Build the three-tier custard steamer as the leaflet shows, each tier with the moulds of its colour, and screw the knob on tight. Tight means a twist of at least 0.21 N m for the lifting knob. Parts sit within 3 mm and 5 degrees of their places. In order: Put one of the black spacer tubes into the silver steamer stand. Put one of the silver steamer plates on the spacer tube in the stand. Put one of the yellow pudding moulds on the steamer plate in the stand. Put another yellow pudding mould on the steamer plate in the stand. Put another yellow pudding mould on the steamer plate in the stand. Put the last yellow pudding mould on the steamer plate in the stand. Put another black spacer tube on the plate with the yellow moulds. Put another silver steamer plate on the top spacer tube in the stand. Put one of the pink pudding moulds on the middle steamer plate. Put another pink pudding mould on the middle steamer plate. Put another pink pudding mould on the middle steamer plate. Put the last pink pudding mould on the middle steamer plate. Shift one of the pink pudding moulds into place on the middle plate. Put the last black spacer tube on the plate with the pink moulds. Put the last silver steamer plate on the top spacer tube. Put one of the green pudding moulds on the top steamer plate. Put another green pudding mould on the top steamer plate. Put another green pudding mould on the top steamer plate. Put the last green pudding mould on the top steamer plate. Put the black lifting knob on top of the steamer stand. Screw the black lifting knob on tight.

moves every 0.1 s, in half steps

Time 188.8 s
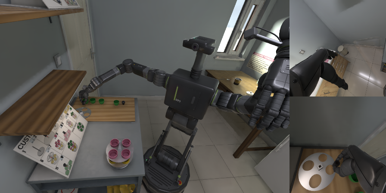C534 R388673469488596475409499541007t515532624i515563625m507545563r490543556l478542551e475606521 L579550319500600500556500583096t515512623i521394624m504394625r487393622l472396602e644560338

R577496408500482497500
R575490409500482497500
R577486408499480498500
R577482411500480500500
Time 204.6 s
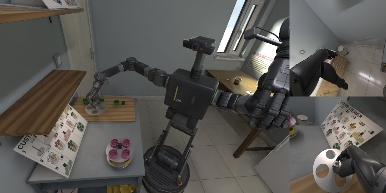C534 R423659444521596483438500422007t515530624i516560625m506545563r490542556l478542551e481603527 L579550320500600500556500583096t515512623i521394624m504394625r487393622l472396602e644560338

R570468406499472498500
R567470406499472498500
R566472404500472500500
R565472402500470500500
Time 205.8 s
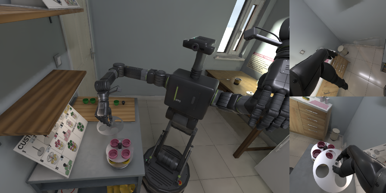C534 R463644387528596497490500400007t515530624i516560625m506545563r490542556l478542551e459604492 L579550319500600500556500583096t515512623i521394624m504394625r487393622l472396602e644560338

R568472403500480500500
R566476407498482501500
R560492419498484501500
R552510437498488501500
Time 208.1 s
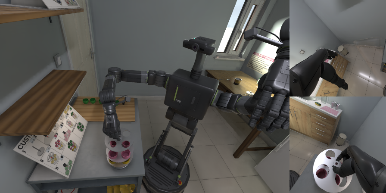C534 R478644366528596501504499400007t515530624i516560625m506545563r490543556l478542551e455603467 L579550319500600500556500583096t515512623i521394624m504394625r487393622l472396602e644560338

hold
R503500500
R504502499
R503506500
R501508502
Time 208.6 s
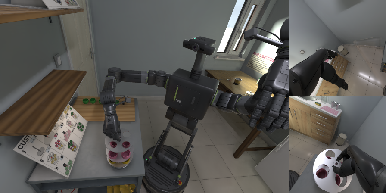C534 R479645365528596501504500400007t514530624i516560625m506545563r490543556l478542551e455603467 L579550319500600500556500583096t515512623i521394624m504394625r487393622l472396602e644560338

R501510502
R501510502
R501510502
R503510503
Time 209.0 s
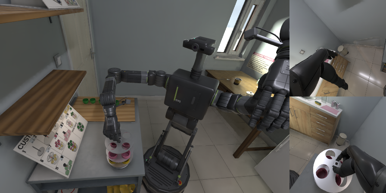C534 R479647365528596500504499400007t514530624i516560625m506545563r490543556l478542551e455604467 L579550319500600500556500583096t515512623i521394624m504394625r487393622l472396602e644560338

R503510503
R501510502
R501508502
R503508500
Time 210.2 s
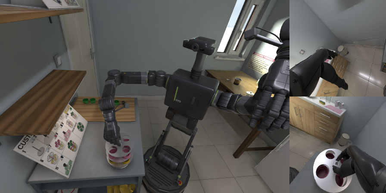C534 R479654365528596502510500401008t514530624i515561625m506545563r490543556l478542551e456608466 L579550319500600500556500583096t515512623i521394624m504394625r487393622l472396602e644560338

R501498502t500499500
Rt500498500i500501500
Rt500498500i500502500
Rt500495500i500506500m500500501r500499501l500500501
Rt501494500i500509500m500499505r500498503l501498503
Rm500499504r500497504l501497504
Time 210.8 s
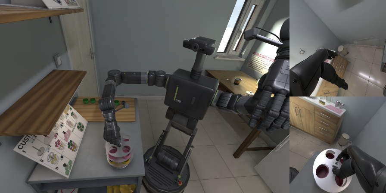C534 R479655365528596502510500401017t515524624i515568625m506545564r490542557l478541552e456608466 L579550319500600500556500583096t515512623i521394624m504394625r487393622l472396602e644560338

Rm500498508r500499506l500499504
Rt500499500m500500506r500499505l500499503
Rm500500506r500499503
Rr500500502l500500502
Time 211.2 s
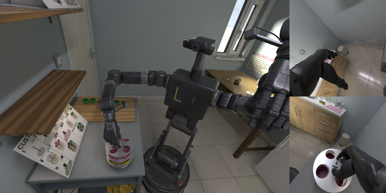C534 R479655365528596502510500401021t515522624i515572625m506543572r490540563l478539556e456608466 L579550319500600500556500583096t515512623i521394624m504394625r487393622l472396602e644560338

Rr500500502l501500502
hold
Rr500500502l501500502
R501490502e500490503
R496476501l500500501
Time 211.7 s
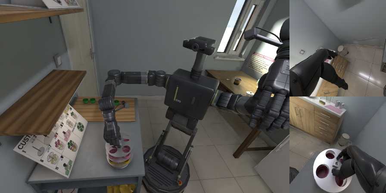C534 R479654365528596502510500401021t515522624i516572625m506543574r490540566l479539559e456607466 L579550319500600500556500583096t515512623i521394624m504394625r487393622l472396602e644560338

R486456509
R475436523500500503500
R467436551501498504500
R466460585499498506500
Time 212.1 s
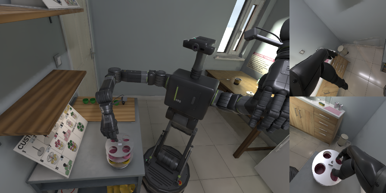C534 R475645368527596502510500401021t515522624i516572625m506543574r490540566l479539559e455604470 L579550319500600500556500583096t515512623i521394624m504394625r487393622l472396602e644560338

R467490610499498506500
R470506621499498506500
R472512619499498506500
R472514617501496507500
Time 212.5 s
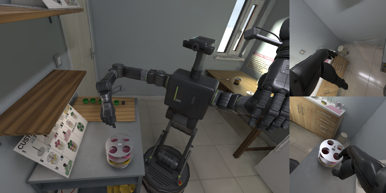C534 R467644392522597502512499401021t515522624i516572625m506543574r490540566l479539559e459604492 L579550319500600500556500583096t515512623i521394624m504394625r487393622l472396602e644560338

R473514615501496507500
R475512614501496507500
R475516617499498508500t500495500i500506500
R475518617499498508500t500489500i500511500e558496592
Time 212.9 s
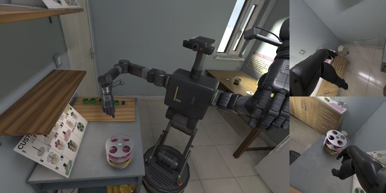C534 R461647416517599501514499401022t515521624i516573625m506543574r490540566l479539559e469603513 L579550319500600500556500583096t515512623i521394624m504394625r487393622l472396602e644560338

R479522616501498507500t500488500i499511500e564500584
R482522613501496507500t500492500
R483528615501496507500i500503500
R485532614499496508500
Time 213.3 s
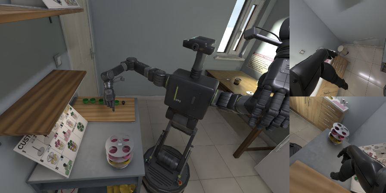C534 R457651436512599501515499401038t515510624i515584625m506543574r490540566l479539559e482602529 L579550319500600500556500583096t515512623i521394624m504394625r487393622l472396602e644560338

R488534614499498508500
R489534613501498507500
R491536611501498507500
R491536611501498507500e566512536
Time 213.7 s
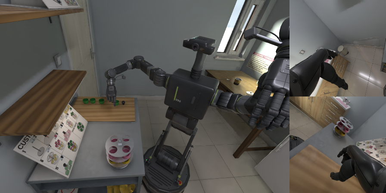C534 R454659460506600500517499401039t515509624i515584625m506543574r490540566l479539559e497602539 L579550320500600500556500583096t515512623i521394624m504394625r487393622l472396602e644560338

R491536611501498507500
R490536610499498506500
R490538604501498504500
R491544590501498504500
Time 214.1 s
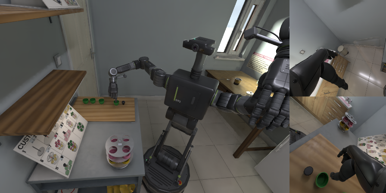C534 R452667485501600499518499402039t515509624i515584625m506543574r490540566l479539559e508605545 L579550320500600499556500583096t515512623i521394624m504394625r487393622l472396602e644560338

R492542566
R493530539
R497514518
hold
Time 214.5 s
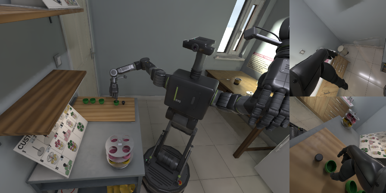C534 R450674495500600499519499402039t515509624i515584625m506543574r490540566l479539559e511607545 L579550320500600499556500583096t515512623i521394624m504394625r487393622l472396602e644560338

R500500500
R500498497
hold
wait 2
R501498494
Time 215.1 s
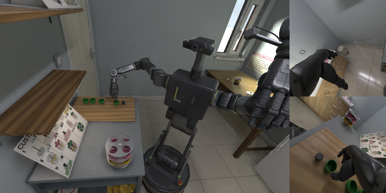C534 R450674496500600500519500402039t515509624i515584625m506543574r490540566l479539559e511607545 L579550320500600499556500583096t515512623i521394624m504394625r487393622l472396602e644560338

R499498493
R499500493
hold
hold
hold
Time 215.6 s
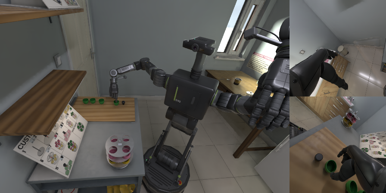C534 R450675495500600500519500402039t515509624i515584625m506543574r490540566l479539559e510607545 L579550320500600499556500583096t515512623i521394624m504394625r487393622l472396602e644560338

R499508498
R499522498501498502500
R499536498
R500542497t500504500i500497500
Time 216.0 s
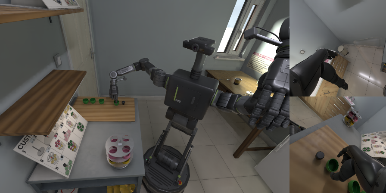C534 R450680495500600500520500402039t515509624i515584625m506543574r490540566l479539559e509608545 L579550320500600499556500583096t515512623i521394624m504394625r487393622l472396602e644560338

R500536497t500506500i500495500
R500522497
R500508497t500504500i500495500
Rt500503500i500495500
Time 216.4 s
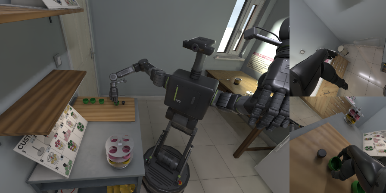C534 R450684495500600500520500402031t515515624i515579625m506543574r490540566l479539559e508610544 L579550320500600499556500583096t515512623i521394624m504394625r487393622l472396602e644560338

Rt500503500i500495500
Rt501499500i500499500
R502498499t501504500i500496500r500500499
Rt501509499i501492499m500500497r500500497l500500497
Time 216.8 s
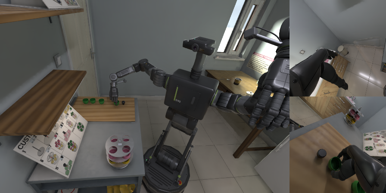C534 R450684495500600500520500402029t515515624i515576626m506543574r490540566l479539559e508610544 L579550320500600500556500583096t515512623i521394624m504394625r487393622l472396602e644560338

Rt500511499i501491499l501500497
R503498497t500511498i501489498m500500497r500500497
Rm500500497r500500497l501501497
Rm500500497r500500497
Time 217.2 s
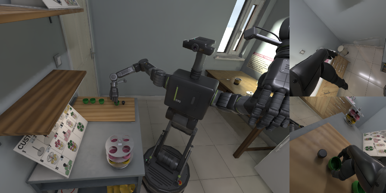C534 R450684495500600500520500402028t515517624i515575625m506543569r490540562l479540555e508610545 L579550320500600499556500583096t515512623i521394624m504394625r487393622l472396602e644560338

R500498497t500511499m500500497r500500497l500500498
Rm500500497r500500497l500500498
hold
R500490497m500500497r500501497l500501498
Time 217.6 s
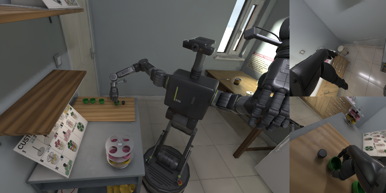C534 R450684495500600500520500402027t515517624i515575625m506544566r491540559l479540553e508610544 L579550320500600499556500583096t515512623i521394624m504394625r487393622l472396602e644560338

R500476497
R504456489
R507436474m500501498r499501499l500501499
R515430446500502500500
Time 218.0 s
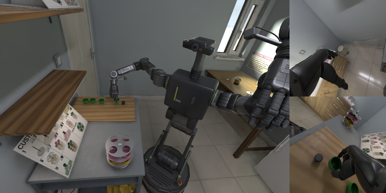C534 R451675492499600500520500402028t515517624i515575625m506544563r490541557l479541551e510607545 L579550320500600499556500583096t515512623i521394624m504394625r487393622l472396602e644560338

R522444417
R528460396r500502499
R529466388
R530468389500502500500e464494485
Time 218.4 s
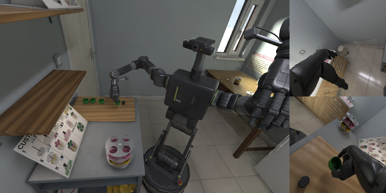C534 R456667472499600501519501402028t515517624i515575625m506545563r490543556l478542551e506603544 L579550319500600500556500583096t515512623i521394624m504394625r487393622l472396602e644560338

R530468389
R530468389499502498500
R530468389499502498500
R530468389
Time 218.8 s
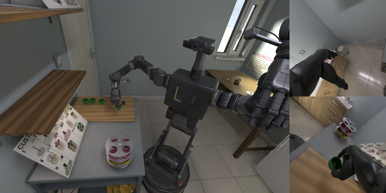C534 R463661451500600501517501402028t515517624i515575625m506545563r490543556l478542551e496601539 L579550320500600499556500583096t515512623i521394624m504394625r487393622l472396602e644560338

R530468389498502501500
R530468389
R532468388500502500500
R532468388499502498500
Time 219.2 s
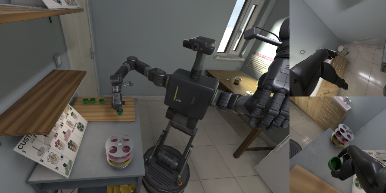C534 R468655431500600501517501401028t515517624i515575625m506545563r490543556l478542551e482601528 L579550320500600499556500583096t515512623i521394624m504394625r487393622l472396602e644560338

R532468391
R530468392498502501500
R530468392498504501500
R532468391
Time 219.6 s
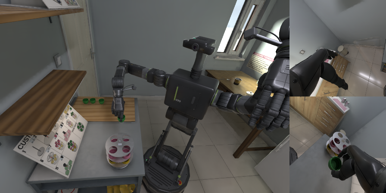C534 R475649407500600500515500401028t514517624i515575625m506545563r490543556l478542551e467603510 L579550319500600499556500583096t515512623i521394624m504394625r487393622l472396602e644560338

R532468391500502500500e444502385
R532468391500502500500
R530468392
R533468392
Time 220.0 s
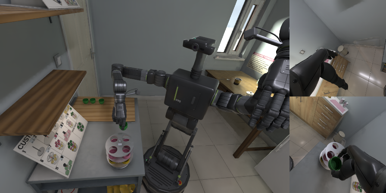C534 R481643385500600501514501401028t514517624i515575625m506545563r490543556l478542551e458603486 L579550319500600500556500583096t515512623i521394624m504394625r487393622l472396602e644560338

R533468392
R531474394498502501500
R531482394e503486384
R527504410e506492410
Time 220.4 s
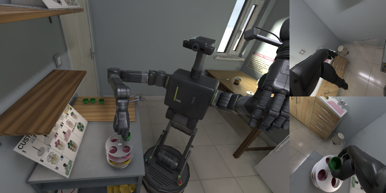C534 R487639363500600501513501401028t514517624i515575625m506545563r490543556l478542551e456601462 L579550319500600500556500583096t515512623i521394624m504394625r487393622l472396602e644560338

R517536442
R508552475
R503542495499502498500
R500522503
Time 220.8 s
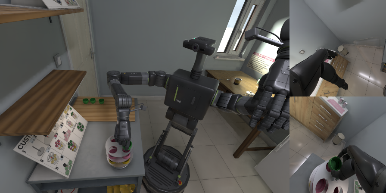C534 R489647357501600501512500401028t514517624i515575625m506545563r490543556l478542551e457604454 L579550319500600500556500583096t515512623i521394624m504394625r487393622l472396602e644560338

hold
hold
hold
hold
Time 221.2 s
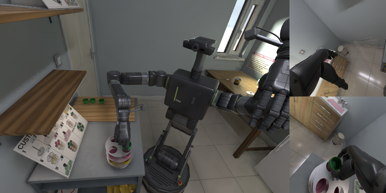C534 R488648357501600500512500401028t514517624i515575625m506545563r490543556l478542551e457604454 L579550319500600500556500583096t515512623i521394624m504394625r487393622l472396602e644560338

hold
R501498504
hold
R501496504
hold
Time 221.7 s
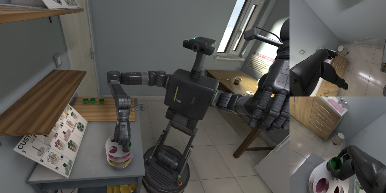C534 R488648358501600500512500401028t514517624i515575625m506545563r490543556l478542551e457605455 L579550319500600500556500583096t515512623i521394624m504394625r487393622l472396602e644560338

hold
hold
R501506502
R500516503
R500526503
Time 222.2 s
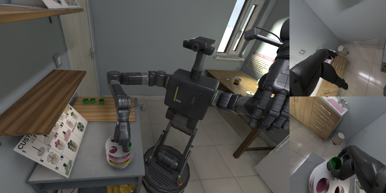C534 R488649358501600500512500401028t514517624i515575625m506545563r490543556l478542551e457605455 L579550319500600500556500583096t515512623i521394624m504394625r487393622l472396602e644560338

R498528501
R498522501
R500514503t501508499i501492499
R501504502t500503500i500497500
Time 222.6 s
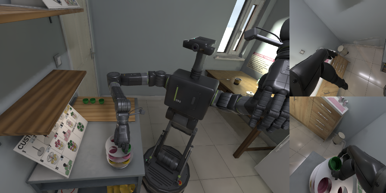C534 R488654358501600500512500401028t514517624i515575625m506545563r490543556l478542551e457607455 L579550319500600500556500583096t515512623i521394624m504394625r487393622l472396602e644560338

Rt500499500i500501500
Rt500499500i500501500
Rt500498500i500502500
Rt500498500i500502500
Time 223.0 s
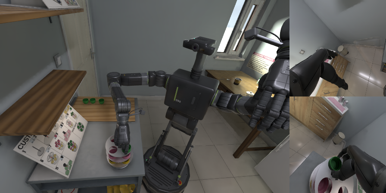C534 R488654358501600500512500401031t514514624i515578625m506545563r490543556l478542551e457608455 L579550319500600500556500583096t515512623i521394624m504394625r487393622l472396602e644560338

Rt500495500i500506500m500500502r500499501l500499501
Rt500495500i500506500m500499506r500500503l500499504
Ri500505500r500499504l500499503
Rm500500506r500497504l501499506
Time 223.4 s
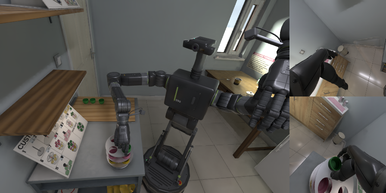C534 R488654358501600500512500401039t514510624i515584626m506544568r490542559l478540554e457608455 L579550319500600500556500583096t515512623i521394624m504394625r487393622l472396602e644560338

Rt501499500m500500506r500498505
Rr500499505
Rm500500503l500500502
Rr500500502
Rr500500502l500499501
